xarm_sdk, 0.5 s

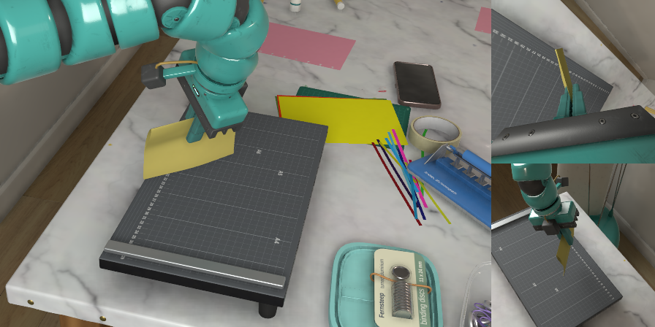R 600 21 867, 0 43 -90, 0 90 43, 2. Camera 178 -721 1428, 46 67 -58, 85 -53 7
arm.set_servo_cartesian([599.7, 20.9, 866.8, 154.3, -0.2, -179.9])
arm.set_gripper_position(16)

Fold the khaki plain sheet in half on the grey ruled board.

arm.set_servo_cartesian([600.7, 6.0, 860.1, 136.0, -0.1, -179.9])
arm.set_gripper_position(42)
